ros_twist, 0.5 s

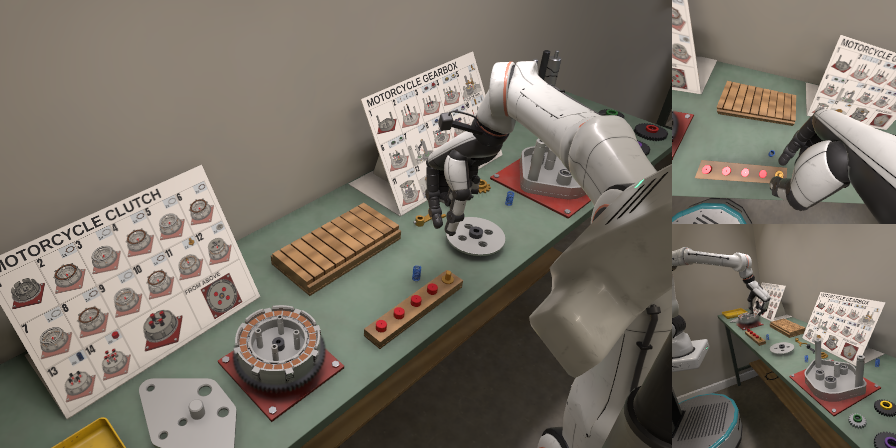R 562 -40 1032, -35 18 -92, 93 5 -35, 10, tips 21 44 176, 22 89 178, 9 62 106, -14 57 93, -30 55 85. Base. Camera -196 434 1727, 74 -25 -63, -33 -95 -1

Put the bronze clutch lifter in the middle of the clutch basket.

twist: {linear: {x: 0.006, y: -0.040, z: -0.145}, angular: {x: -0.15, y: -0.49, z: 0.49}}
gripper: {position: 0.010}
thumb: {thumb_x: 0.000, thumb_y: 0.000, thumb_z: 0.000}
index: {index_x: 0.000, index_y: 0.000, index_z: 0.000}
middle: {middle_x: 0.000, middle_y: 0.000, middle_z: 0.000}
ring: {ring_x: 0.000, ring_y: 0.000, ring_z: 0.000}
little: {little_x: 0.000, little_y: 0.000, little_z: 0.000}
cmd_vel: {linear: {x: 0.000, y: 0.000}, angular: {z: 0.000}}
